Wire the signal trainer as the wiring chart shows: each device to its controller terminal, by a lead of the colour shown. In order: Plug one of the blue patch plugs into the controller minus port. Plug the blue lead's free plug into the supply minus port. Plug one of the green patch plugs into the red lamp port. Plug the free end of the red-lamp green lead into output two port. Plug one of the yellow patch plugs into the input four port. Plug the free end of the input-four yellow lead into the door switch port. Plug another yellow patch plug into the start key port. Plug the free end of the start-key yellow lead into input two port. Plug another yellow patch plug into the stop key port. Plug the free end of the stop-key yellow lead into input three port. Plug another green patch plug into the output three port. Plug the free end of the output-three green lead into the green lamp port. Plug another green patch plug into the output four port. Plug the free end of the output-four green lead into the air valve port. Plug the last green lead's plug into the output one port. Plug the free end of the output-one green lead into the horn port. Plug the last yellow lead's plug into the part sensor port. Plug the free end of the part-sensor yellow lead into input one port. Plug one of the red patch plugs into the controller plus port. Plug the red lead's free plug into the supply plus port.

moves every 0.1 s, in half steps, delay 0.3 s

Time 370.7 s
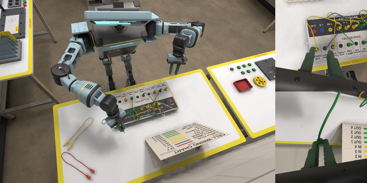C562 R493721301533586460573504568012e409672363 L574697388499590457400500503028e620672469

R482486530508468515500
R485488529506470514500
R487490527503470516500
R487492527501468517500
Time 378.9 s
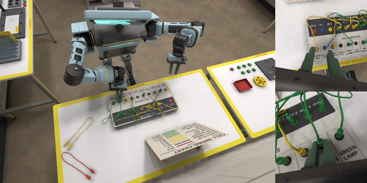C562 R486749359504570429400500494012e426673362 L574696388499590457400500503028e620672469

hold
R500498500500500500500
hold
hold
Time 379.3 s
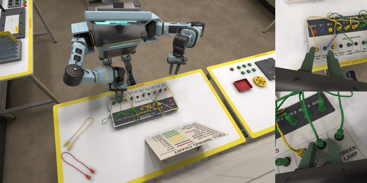C562 R485749359504572431400500494028e425673362 L574696387499590457400500503028e620672469

R500488506
R500472515
R500460521
R499450523500502500500
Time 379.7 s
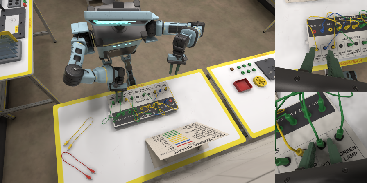C562 R485748359504572431400500494028e425672362 L574696388499590457400500503028e620672469

R498436518504506499500
R495426509509512497500
R489432496513518494500e467458512
R485446487515524492500
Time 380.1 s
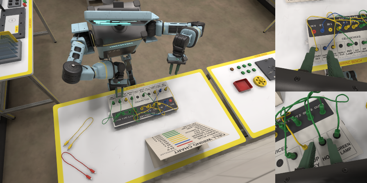C562 R485739363504572431400500495028e425668363 L574696388499590457400500503028e620672469

R483462482517526493500
R481474481517526493500
R479480481515526492500
R478484483515526492500
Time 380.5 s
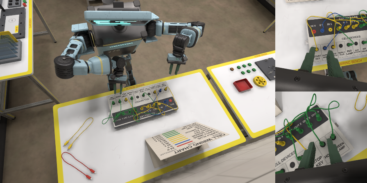C562 R483725362498579438401505510028e418659366 L574696388499590457400500503028e620672469

R478488483515526492500
R478488483515526492500
R478488483517524493500
R478488483517524493500
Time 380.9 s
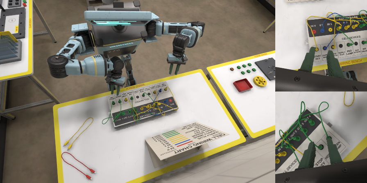C562 R478721358491587451406509533028e409659366 L574696388499590457400500503028e620672469

R478490483515526492500
R480490483515526492500
R480488485516526490500
R480488485516526490500
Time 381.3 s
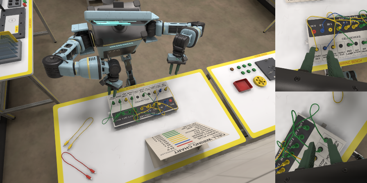C562 R473718355488592463413509549028e404660367 L574696388499590457400500503028e620672469

R480490483513526492500
R481492481513528492500e479500506
R480492483511528491500
R480492483509528490500
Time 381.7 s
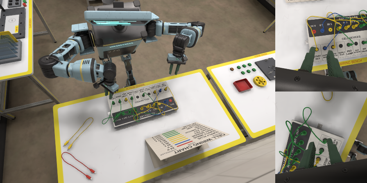C562 R469716351489596476425508566028e398662367 L574696388499590457400500503028e620672469

R480494483507528490500
R481496481506528489500
R481498481506528489500
R481500481504530489500
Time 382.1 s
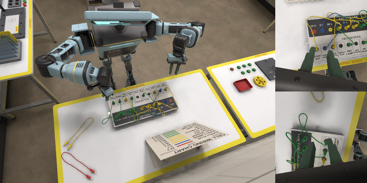C562 R465714347492599486441507581028e394663369 L574696388499590457400500503028e620672469

R480500483501530490500
R480500483501528490500
R483500482501528490500
R483502482501530490500
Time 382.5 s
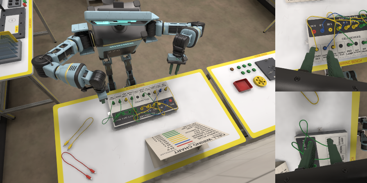C562 R460714343498600491464508593028e387665371 L574696388499590457400500503028e620672469

R480502483499530489500
R480502483499530489500e473502512
R482504484497530489500
R483506482497530491500
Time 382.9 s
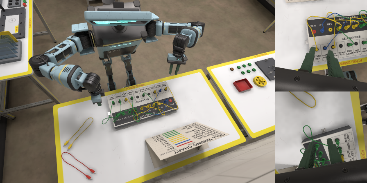C562 R456714340503600491483509598028e383667372 L574696388499590457400500503028e620672469

R481508481499528491500
R481502481497528491500
R481502481497530489500
R484504484497528491500
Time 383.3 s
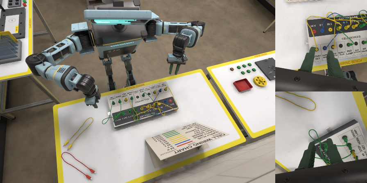C562 R452715336509599488507511599028e378668374 L574697388499590457400500503028e620671469

R490502491497518495500
hold
R500500500
hold
